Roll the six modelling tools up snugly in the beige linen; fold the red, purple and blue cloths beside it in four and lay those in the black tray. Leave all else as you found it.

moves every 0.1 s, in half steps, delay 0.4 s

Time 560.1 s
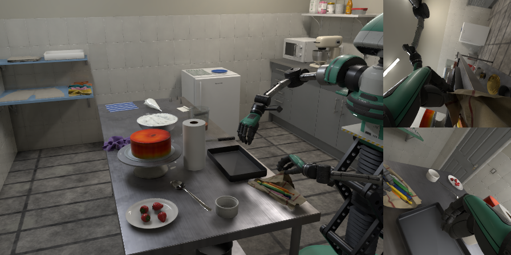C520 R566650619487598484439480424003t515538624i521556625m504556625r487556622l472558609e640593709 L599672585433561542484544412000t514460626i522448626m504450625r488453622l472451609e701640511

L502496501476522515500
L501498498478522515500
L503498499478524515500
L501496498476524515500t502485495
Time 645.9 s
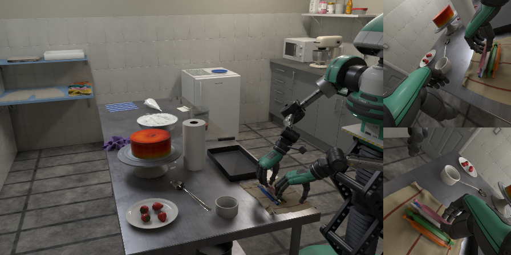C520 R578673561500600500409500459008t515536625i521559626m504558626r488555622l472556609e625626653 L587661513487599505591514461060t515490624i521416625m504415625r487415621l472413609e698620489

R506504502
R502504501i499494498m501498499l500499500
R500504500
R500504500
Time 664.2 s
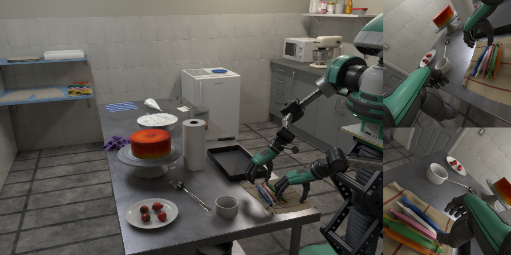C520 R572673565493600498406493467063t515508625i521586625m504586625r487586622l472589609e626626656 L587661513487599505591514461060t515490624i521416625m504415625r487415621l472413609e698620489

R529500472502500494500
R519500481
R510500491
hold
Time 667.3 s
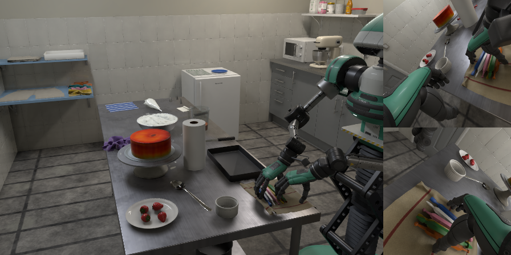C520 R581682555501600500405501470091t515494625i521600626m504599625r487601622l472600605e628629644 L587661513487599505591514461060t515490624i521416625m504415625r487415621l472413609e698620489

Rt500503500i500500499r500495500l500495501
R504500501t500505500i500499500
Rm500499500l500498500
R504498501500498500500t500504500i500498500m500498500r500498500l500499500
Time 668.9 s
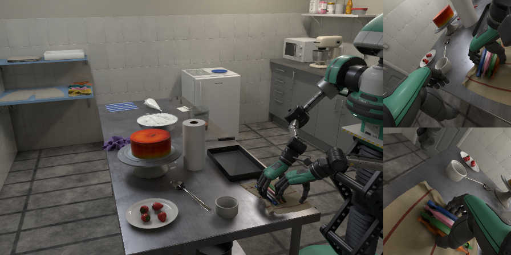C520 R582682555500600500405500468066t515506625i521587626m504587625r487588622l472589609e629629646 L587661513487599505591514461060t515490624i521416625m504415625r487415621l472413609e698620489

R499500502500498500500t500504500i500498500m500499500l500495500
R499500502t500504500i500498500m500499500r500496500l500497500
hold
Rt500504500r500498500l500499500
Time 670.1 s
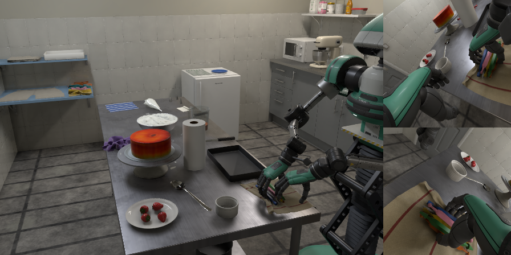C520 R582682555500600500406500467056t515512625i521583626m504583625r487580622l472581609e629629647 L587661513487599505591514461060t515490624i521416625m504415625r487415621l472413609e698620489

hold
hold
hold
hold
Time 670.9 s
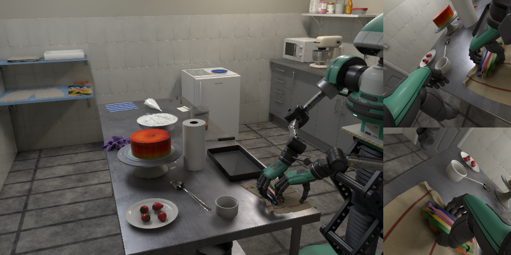C520 R582682555500600500406500467058t515510625i521583626m504583625r487583622l472586609e629629647 L587661513487599505591514461060t515490624i521416625m504415625r487415621l472413609e698620489

R496498499t500489499i500509500r500511499l500509496
R496498499t500497500i500504500
R496498499r500503500l500502499
R496500499l500501500
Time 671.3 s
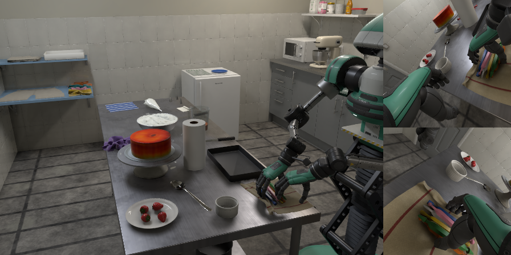C520 R581683555500600500406500467088t515494624i521598626m504597626r487597622l473595607e629629646 L587661513487599505591514461060t515490624i521416625m504415625r487415621l472413609e698620489

R496500499
Rl500501500
R498498499
hold
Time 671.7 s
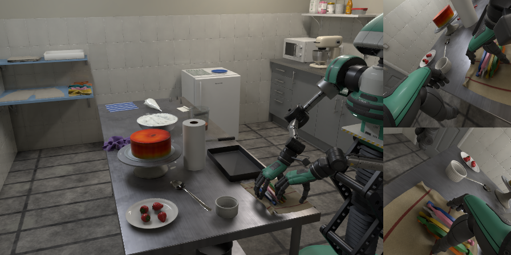C520 R581683555500600500406500467095t515491624i521600626m504602626r487603621l472601604e628629646 L587661513487599505591514461060t515490624i521416625m504415625r487415621l472413609e698620489

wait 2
R501498503t500505500i500499499m500496499r500495500l500497502
R504496506
R504496512t500505500i500500499m500495500r500495500
R504496518501502498500
R502498524i500504498
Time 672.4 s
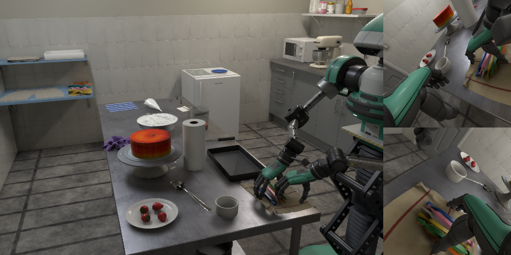C520 R580682555500600500406500467093t515493624i521599626m504601625r487602621l472600605e628629646 L587661513487599505591514461060t515490624i521416625m504415625r487415621l472413609e698620489

R500500523i500505498l500502499
R501500522t500505501i500506498m500499500r500498500
R499498521t500499500i500507498m499500500r500500501l500501500
R499498516t500499500i500504498m500501500r500501500l500499501
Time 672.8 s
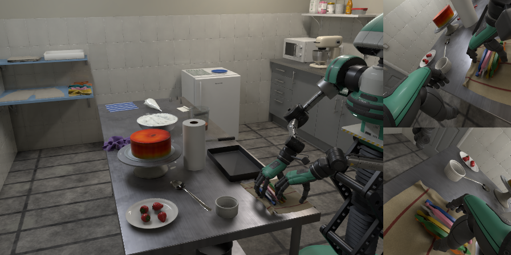C520 R581682558500600500405500468083t515497624i521595627m504596625r487597621l472598606e628629649 L587661513487599505591514461060t515490624i521416625m504415625r487415621l472413609e698620489

R500500513m500501500r500501500l500498501
Ri501502499
hold
hold
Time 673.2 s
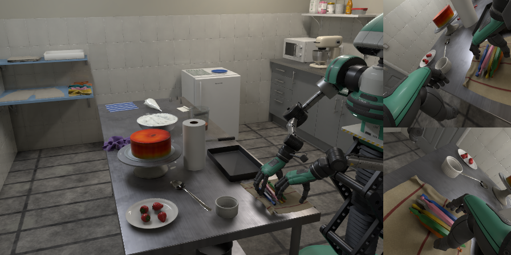C520 R581681563501600500405501467084t515498625i520598627m504596625r487597622l472599605e629629653 L587661513487599505591514461060t515490624i521416625m504415625r487415621l472413609e698620489

R498500499t500505500i500508498m500494500r500494500l500495502
Rt500511500m500488500r500489500l500491503
Rt500503500i500505499m500499500r500499500l500499501
R500500500m500499500r500499500l500495501
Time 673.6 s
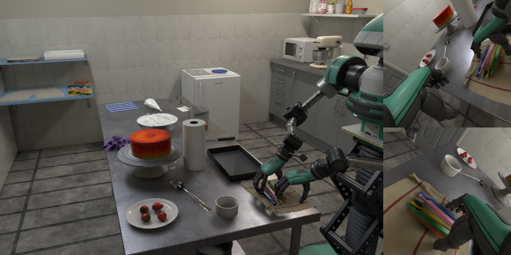C520 R581682563501600500405501467083t515498625i521595627m504597625r487597622l472598606e629629654 L587661513487599505591514461060t515490624i521416625m504415625r487415621l472413609e698620489

R498502499t500502500i500494500m500496500r500496500
R498502499499500502500t500503500i500489500m500495500r500495500
Ri500489500m500496500r500496500
R500500500t500503500i500490500
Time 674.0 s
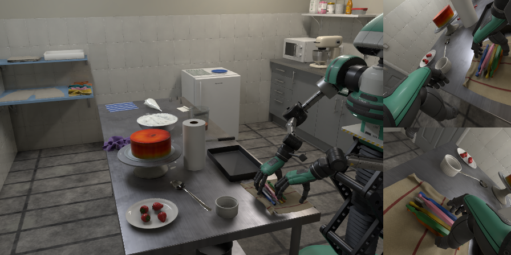C520 R581682563501600500405501467078t515503625i521602626m504591625r487592622l472592608e629629654 L587661513487599505591514461060t515490624i521416625m504415625r487415621l472413609e698620489

Ri500502500m500498500r500498500l500499500
Rt500504500i500503500m500497500r500498500l500498500
R498500499t500504500i500503500m500498500r500499500l500500501
Rl500501500
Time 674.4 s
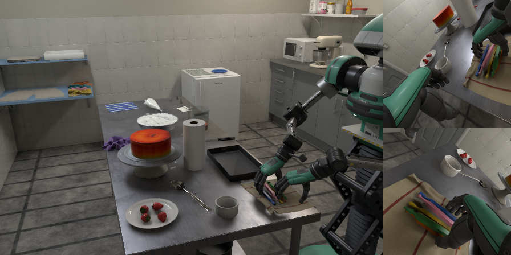C520 R580682563500600500405500467066t515506625i521589626m504586625r487586622l472588609e629629653 L587661513487599505591514461060t515490624i521416625m504415625r487415621l472413609e698620489

R498500499t500503500i500499500m500498500r500498500l500498500
R498502499r500497500l500497500
Ri500498500m500498500l500498500
Rt500503500m500498500r500498500l500498500
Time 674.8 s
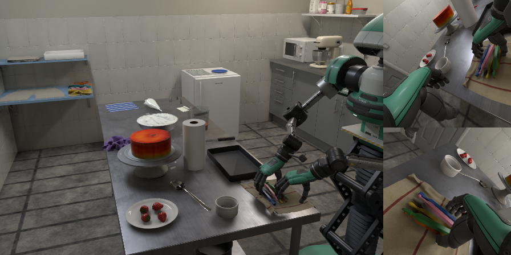C520 R580682563500600500405500467063t515510625i521591626m504584625r487585622l472587609e629629653 L587661513487599505591514461060t515490624i521416625m504415625r487415621l472413609e698620489

Rt500497500i500495500m500503500r500503500l501502500
Rl500504500
Rm500504500
Rm500501500l500501500
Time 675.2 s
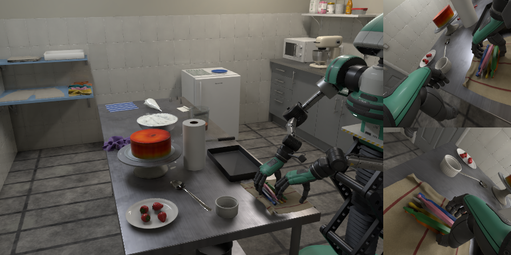C520 R580682563500600500405500467060t515511625i521590626m504582625r487582622l472584609e629629653 L587661513487599505591514461060t515490624i521416625m504415625r487415621l472413609e698620489

hold
Rm500499500
hold
hold
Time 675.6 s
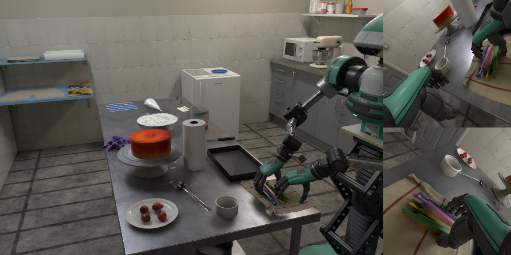C520 R580682563500600500405500467063t515508625i521586626m504586625r487585622l472588609e629629653 L587661513487599505591514461060t515490624i521416625m504415625r487415621l472413609e698620489

Rt501496500i500504500m500504500r500505500l500504499
R500498500500498500500t501493500i500506500m500506500r500507500l500506498
R503498499t501493500l500504499
R503496497t500497500
R506498489t500501500e494494492
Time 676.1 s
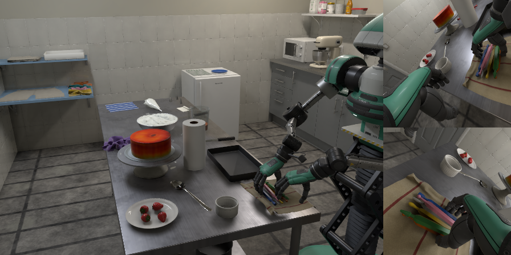C520 R580682563500600500405500467064t515507625i521586626m504586625r487586622l472589609e629629653 L587661513487599505591514461060t515490624i521416625m504415625r487415621l472413609e698620489

R506498483
R507500481
R507500481
R507500481
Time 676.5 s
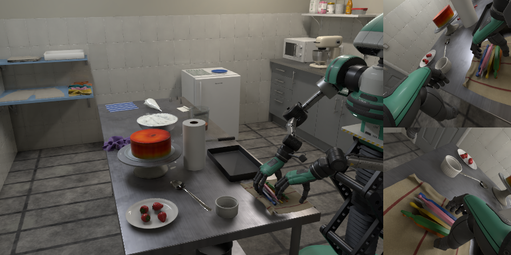C520 R580682562500600500406500467075t515501625i521591626m504591625r487592622l472593608e628629653 L587661513487599505591514461060t515490624i521416625m504415625r487415621l472413609e698620489

R506500483
R504500489
hold
hold
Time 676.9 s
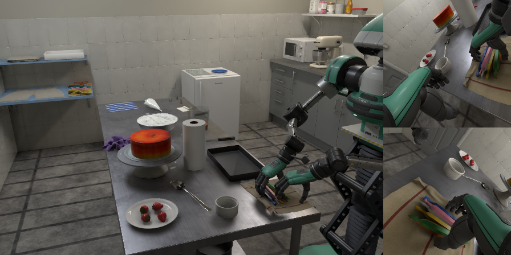C520 R582682558500600500406500467074t516502625i521591626m504591625r487592622l472593608e628629649 L587661513487599505591514461060t515490624i521416625m504415625r487415621l472413609e698620489

hold
hold
Rt499501500i500499500m500497500r500498500l500498501
Rt499504500i500497500m500495500r500495500l500496501
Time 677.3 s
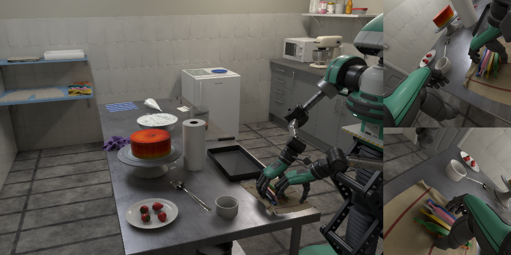C520 R582682556500600500406500467074t516502625i521591626m504591625r487592622l472593608e628629647 L587661513487599505591514461060t515490624i521416625m504415625r487415621l472413609e698620489

R500498500l500495501
R498498499t500504500i500497500m500496500r500495500
Rt500503500i500497500m500498500
R498498499t500503500
Rt501500500i500501500r500498500l500498500
R500498500t500503500i500500499m500498500r500496500l500496500
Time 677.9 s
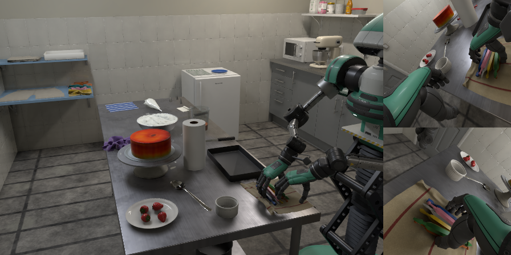C520 R582682556500600500406500467066t515506625i521588626m504586625r487587622l472588609e628629647 L587661513487599505591514461060t515490624i521416625m504415625r487415621l472413609e698620489

Rt500503500i500499500r500496500l500496500
hold
Rt500500499i500498500m500501500r500503500l501502500
Rt500499500r500504500l501502500
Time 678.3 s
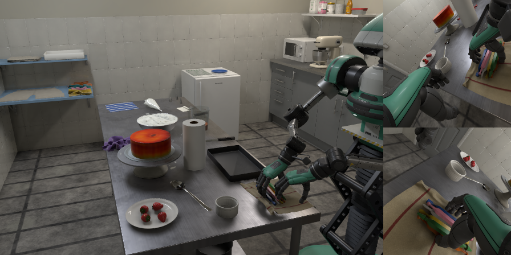C520 R582682556500600500406500467063t515508625i521587626m504585626r487584622l472585609e628629647 L587661513487599505591514461060t515490624i521416625m504415625r487415621l472413609e698620489

hold
Rl500502500
hold
hold
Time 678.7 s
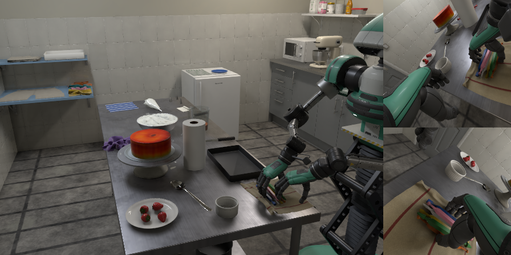C520 R582682556500600500406500467061t515509624i521585625m504584626r487584622l473585609e628629647 L587661513487599505591514461060t515490624i521416625m504415625r487415621l472413609e698620489

hold
hold
Rt500496500i500504500m500504500r500504500l500503500
Rt500494500i500507500m500507500r500507500l500504499
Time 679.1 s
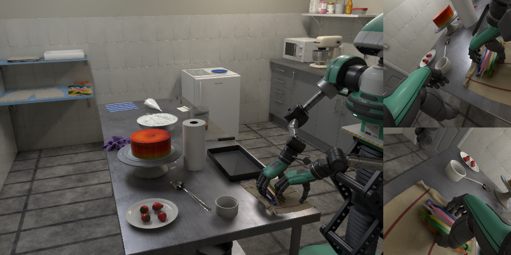C520 R582682556500600500406500467061t515508625i521584625m504585626r487585622l473587609e628629647 L587661513487599505591514461060t515490624i521416625m504415625r487415621l472413609e698620489

hold
R500498500500502500500l500503499
hold
R500496500
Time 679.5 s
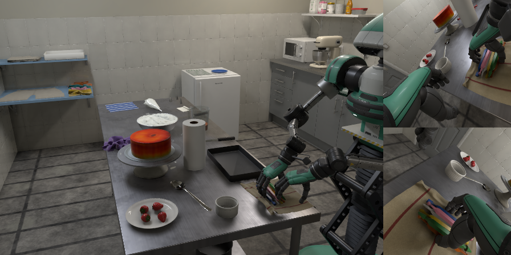C520 R582682556500600500406500467068t515505625i521588625m504588626r487589622l473591609e628629647 L587661513487599505591514461060t515490624i521416625m504415625r487415621l472413609e698620489

R500494500
R500492500
R500494500
hold
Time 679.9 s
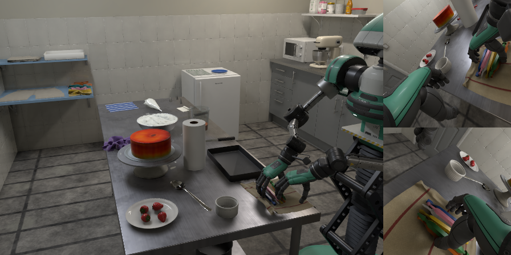C520 R582682556500600500405500467074t515502625i521591625m504591625r487592622l472593608e628629647 L587661513487599505591514461060t515490624i521416625m504415625r487415621l472413609e698620489

hold
hold
hold
hold
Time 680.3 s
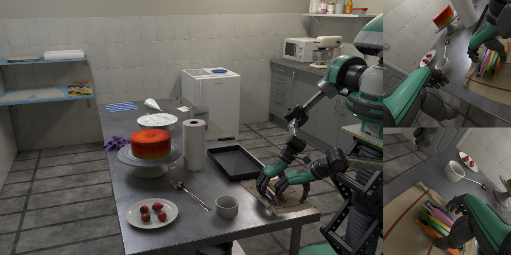C520 R582681556500600500405500467074t515502625i521591625m504591625r487592622l472593608e628629647 L587661513487599505591514461060t515490624i521416625m504415625r487415621l472413609e698620489

R500494500
R499490502
R499482502500498500500
R499474504500496500500 L500498500500502500500
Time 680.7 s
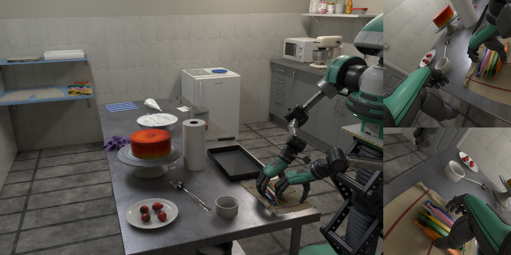C520 R582680556500600500405500467074t515502625i521591625m504591625r487592622l472593608e628629647 L587661513487599505591514461060t515490624i521416625m504415625r487415621l472413609e698620489

R494468504500492500500 L499498502500504500500
R492468506500486500500 L497500503500506500500
R487474506500480500500 L494502504498510499500
R484480509500478500500 L492502504498512499500
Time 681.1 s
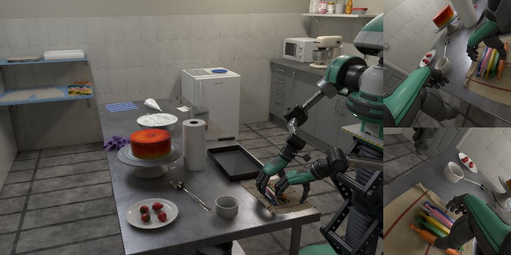C520 R581676557500600500406500466074t515502625i521591625m504591625r487592622l472593608e627628648 L587661513487599506591514461060t515490624i521416625m504415625r487415621l472413609e698620489

R487486506500486500500 L495500502500510500500
L500500500501504498500
L500498500
hold
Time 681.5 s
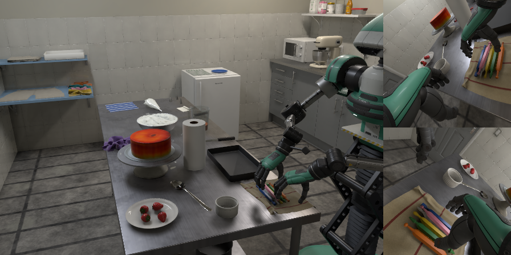C520 R579672558500600500411500454074t515502625i521591625m504591625r487592622l472593608e625625652 L586661514487599506588514455060t515490624i521416625m504415625r487415621l472413609e696620489

hold
hold
hold
R502502501
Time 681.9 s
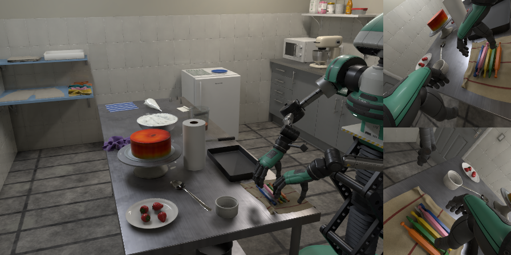C520 R578671558500600500412500453074t515502625i521591625m504591625r487592622l472593608e625625652 L586661514488599506588513454060t515490624i521416625m504415625r487415621l472413609e695620490

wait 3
R490496505500486500500t500505500i500494500m500495500r500495500l500495502 L497502503498506499500t500494500i500506500m500505500r500506500l500505500
R480494508500472500500t500510500i500489500m500489500r500489500l500489501 L492506506496514499500t500489500i500511500m500511500r500511500l500511500
R475494512501466498500t500511500i500488500m500488500r500488500l500488501 L488506509497518497500t500498500i500504500m500505500r500505500l500505500
R476494513501466498500t500510500i500488500m500488500r500488500l500489500 L488508509497518497500t500495500i500502500r500505500l500504500
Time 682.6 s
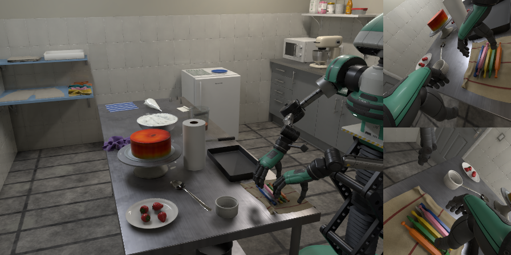C520 R579671558500600500412500453074t515502625i521591625m504591625r487592622l472593608e625625652 L586661514488599506588513454060t515490624i521416625m504415625r487415621l472413609e695620490

R476494513500466500500t500510500i500495500m500495500r500495500l500496500 L488506509499518497500t500499500i500502500m500502500
R479494512498466499500t500508500i500495500m500494500r500495500l500495500 L491506507499518497500t500496500i500505500m500505500r500504500l500504500
R478494514498466499500t500501500m500498500r500496500e486476516 L491504507499518497500t500496500
R478494515500466500500t500501499i500495499m500496499 L490504509497518497500i500501500m499500500
